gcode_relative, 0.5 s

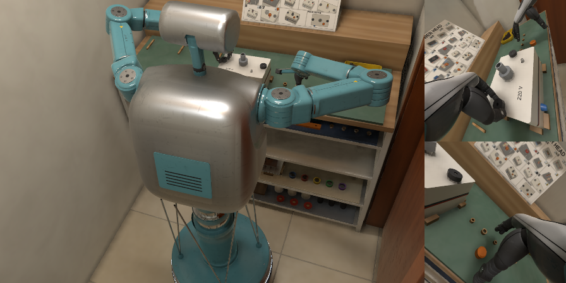R 494 -238 881, 0 0 -100, 100 0 0, 96, tips 15 -12 123, 21 102 125, 4 106 125. L 536 95 933, 0 1 -100, -71 71 0, 11, tips 16 -29 124, 15 -66 125, 6 -44 63. Base. Camera -765 -413 1984, 60 29 -74, 32 -94 -10

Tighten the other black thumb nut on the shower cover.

T2 G91 G1 X0.8 Y0.4 Z0.2 A0.3 B0.1 C-41.8 S0.0
